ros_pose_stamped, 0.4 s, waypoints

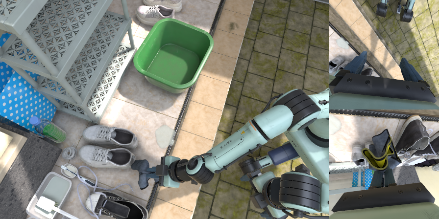R 605 -250 216, 59 -32 -74, 49 87 1, 10. L 360 -50 366, 0 0 -100, 0 100 0, 94. Camera 604 -146 1054, -16 -34 -93, -91 42 0
right_pose: {position: {x: 0.6048, y: -0.2496, z: 0.2160}, orientation: {x: 0.238, y: 0.903, z: -0.085, w: 0.348}}
right_gripper: {position: 0.0097}
left_pose: {position: {x: 0.3601, y: -0.0501, z: 0.3659}, orientation: {x: 0.000, y: 1.000, z: 0.000, w: 0.000}}
left_gripper: {position: 0.0940}

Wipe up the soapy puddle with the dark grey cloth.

right_pose: {position: {x: 0.6048, y: -0.2496, z: 0.2160}, orientation: {x: 0.238, y: 0.903, z: -0.086, w: 0.348}}
right_gripper: {position: 0.0053}
